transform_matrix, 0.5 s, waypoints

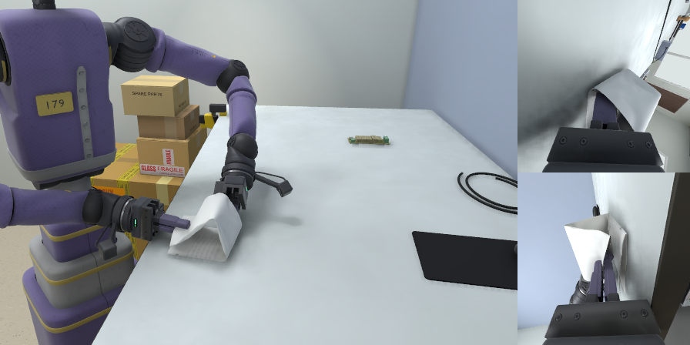R 354 86 779, 79 60 -11, -9 -7 -99, 2. L 393 166 766, 53 -60 -59, 39 -45 80, 0. Camera 943 -249 1176, -69 61 -40, 66 75 1
right matrix: 0.604 -0.091 0.791 0.354 -0.797 -0.069 0.601 0.086 0.000 -0.993 -0.115 0.779; gripper: 0.002
left matrix: 0.750 0.391 0.533 0.393 0.661 -0.447 -0.603 0.166 0.002 0.805 -0.593 0.766; gripper: 0.000

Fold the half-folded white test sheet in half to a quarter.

right matrix: 0.604 -0.088 0.792 0.344 -0.797 -0.065 0.601 0.076 -0.001 -0.994 -0.109 0.783; gripper: 0.000
left matrix: 0.751 0.394 0.531 0.383 0.661 -0.449 -0.601 0.157 0.002 0.802 -0.597 0.764
